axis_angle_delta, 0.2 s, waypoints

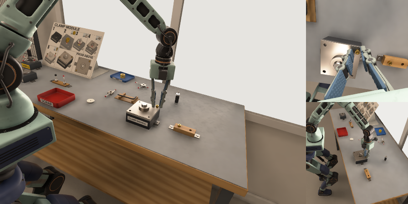R 490 -231 80, 0 0 -100, 58 -81 0, 21. Base. Camera -116 -554 468, 76 43 -49, 54 -83 11

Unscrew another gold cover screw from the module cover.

position: 0.0 0.0 0.0; rotation: 0.00 0.00 -1.00 22.0
base: 0.0 0.0 0.0
